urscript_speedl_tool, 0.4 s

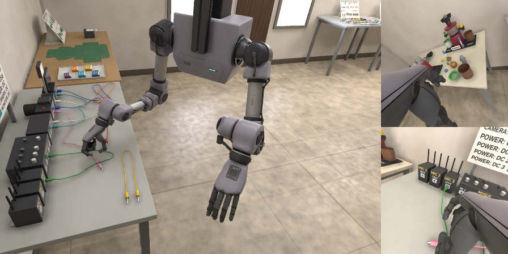R -380 813 910, 20 94 -29, -91 6 -41, 14, tips 15 26 108, 23 67 110, 5 43 74, -11 40 66, -27 38 59. L 132 635 529, 0 100 0, 49 0 87, 96, tips 15 12 123, 26 -106 124, 5 -106 125, -16 -106 122, -40 -102 103. Base. Camera 897, 4 57 82, 100 -6 0

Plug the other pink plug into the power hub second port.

speedl(in_tool([-0.021, 0.001, 0.052, 0.00, 0.00, 0.00]), a=5) # right
rq_move(219) # right
set_thumb([0.000, 0.000, 0.000]) # right
set_index([0.000, 0.000, 0.000]) # right
set_middle([0.000, 0.000, 0.000]) # right
set_ring([0.000, 0.000, 0.000]) # right
set_little([0.000, 0.000, 0.000]) # right
speedl(in_tool([0.000, 0.000, 0.000, 0.00, 0.00, 0.00]), a=5) # left
rq_move(0) # left
set_thumb([0.000, 0.000, 0.000]) # left
set_index([0.000, 0.000, 0.000]) # left
set_middle([0.000, 0.000, 0.000]) # left
set_ring([0.000, 0.000, 0.000]) # left
set_little([0.000, 0.000, 0.000]) # left
set_base([0.000, 0.000, 0.000])
